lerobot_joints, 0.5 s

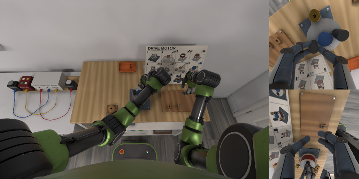R joints 18 -2 121 19 -83 153, 477 -313 1041, 0 0 -100, -98 -22 0, 20, tips 0 -19 145, 12 18 146, -12 18 147. L joints -44 21 82 -41 -108 -90, 490 -75 994, 0 0 -100, 53 85 0, 18, tips 0 18 145, 12 -18 146, -12 -16 147. Torso joints 769. Base. Head 0 62. Camera 98 -1 1755, 47 0 -88, 0 -100 0
{"right_j1.pos": 18.1, "right_j2.pos": -1.9, "right_j3.pos": 120.6, "right_j4.pos": 19.2, "right_j5.pos": -83.3, "right_j6.pos": 153.2, "right_grip.pos": 16, "right_thumb_x.pos": 0.0, "right_thumb_y.pos": -19.2, "right_thumb_z.pos": 145.2, "right_index_x.pos": 11.5, "right_index_y.pos": 17.9, "right_index_z.pos": 146.5, "right_middle_x.pos": -11.5, "right_middle_y.pos": 18.1, "right_middle_z.pos": 146.9, "left_j1.pos": -43.7, "left_j2.pos": 21.3, "left_j3.pos": 82.1, "left_j4.pos": -41.1, "left_j5.pos": -107.7, "left_j6.pos": -89.9, "left_grip.pos": 14, "left_thumb_x.pos": 0.0, "left_thumb_y.pos": 17.9, "left_thumb_z.pos": 144.9, "left_index_x.pos": 11.5, "left_index_y.pos": -17.7, "left_index_z.pos": 146.2, "left_middle_x.pos": -11.5, "left_middle_y.pos": -16.3, "left_middle_z.pos": 146.6, "t1.pos": 768.9, "forward.pos": 0.0, "left.pos": 0.0, "turn_left.pos": 0.0, "pan.pos": 0.0, "tilt.pos": 62.0}

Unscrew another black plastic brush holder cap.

{"right_j1.pos": 18.1, "right_j2.pos": -1.9, "right_j3.pos": 120.6, "right_j4.pos": 19.2, "right_j5.pos": -83.3, "right_j6.pos": 153.2, "right_grip.pos": 16, "right_thumb_x.pos": 0.0, "right_thumb_y.pos": -19.2, "right_thumb_z.pos": 145.2, "right_index_x.pos": 11.5, "right_index_y.pos": 17.4, "right_index_z.pos": 146.1, "right_middle_x.pos": -11.5, "right_middle_y.pos": 18.7, "right_middle_z.pos": 146.9, "left_j1.pos": -43.6, "left_j2.pos": 21.6, "left_j3.pos": 81.8, "left_j4.pos": -40.9, "left_j5.pos": -107.9, "left_j6.pos": -89.9, "left_grip.pos": 21, "left_thumb_x.pos": 0.0, "left_thumb_y.pos": 23.1, "left_thumb_z.pos": 145.1, "left_index_x.pos": 11.5, "left_index_y.pos": -22.7, "left_index_z.pos": 146.3, "left_middle_x.pos": -11.5, "left_middle_y.pos": -20.8, "left_middle_z.pos": 146.7, "t1.pos": 768.9, "forward.pos": 0.0, "left.pos": 0.1, "turn_left.pos": 0.0, "pan.pos": 0.0, "tilt.pos": 62.0}
